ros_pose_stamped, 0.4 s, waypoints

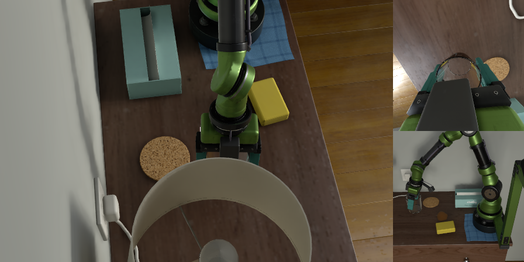R 407 -69 91, 25 -4 -97, -15 -99 0, 81. Camera 845 -190 1060, -47 7 -88, 14 99 1
pose: {position: {x: 0.4066, y: -0.0694, z: 0.0906}, orientation: {x: 0.989, y: -0.076, z: 0.128, w: 0.008}}
gripper: {position: 0.0808}

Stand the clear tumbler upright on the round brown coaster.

pose: {position: {x: 0.3590, y: -0.1395, z: 0.0873}, orientation: {x: 0.984, y: -0.121, z: 0.128, w: 0.014}}
gripper: {position: 0.0660}
